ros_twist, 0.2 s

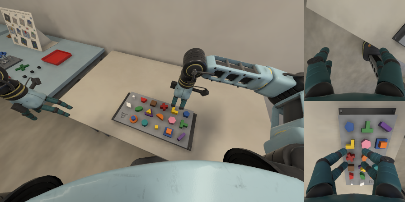R 372 -169 144, 0 1 -100, -88 47 0, 33, tips 19 -25 131, 19 25 131, -19 24 131, -19 -24 131. L 377 398 165, 0 0 -100, 0 -100 0, 112, tips 19 66 131, 19 -66 131, -19 -66 131, -19 66 131. Base. Camera 122 -9 560, 55 -7 -83, -13 -99 0

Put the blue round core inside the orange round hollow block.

right_twist: {linear: {x: 0.003, y: -0.020, z: -0.015}, angular: {x: 0.00, y: 0.00, z: 0.00}}
right_gripper: {position: 0.032}
right_thumb: {thumb_x: 0.000, thumb_y: 0.000, thumb_z: 0.000}
right_index: {index_x: 0.000, index_y: 0.000, index_z: 0.000}
right_middle: {middle_x: 0.000, middle_y: 0.000, middle_z: 0.000}
right_ring: {ring_x: 0.000, ring_y: 0.000, ring_z: 0.000}
left_twist: {linear: {x: 0.000, y: 0.000, z: 0.000}, angular: {x: 0.00, y: 0.00, z: 0.00}}
left_gripper: {position: 0.112}
left_thumb: {thumb_x: 0.000, thumb_y: 0.000, thumb_z: 0.000}
left_index: {index_x: 0.000, index_y: 0.000, index_z: 0.000}
left_middle: {middle_x: 0.000, middle_y: 0.000, middle_z: 0.000}
left_ring: {ring_x: 0.000, ring_y: 0.000, ring_z: 0.000}
cmd_vel: {linear: {x: 0.000, y: 0.000}, angular: {z: 0.00}}
